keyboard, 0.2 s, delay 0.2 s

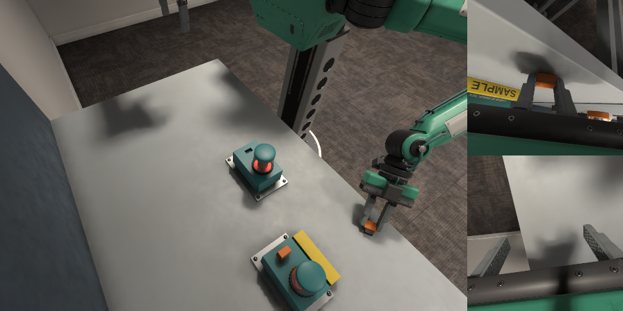R -170 360 747, 0 100 0, 60 0 -80, 110. L 351 604 219, -29 70 -65, 91 0 -41, 27. Camera 621, 1 82 58, 100 -1 0

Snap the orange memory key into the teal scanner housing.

L> a4 r20 w1 e1 l2 x27
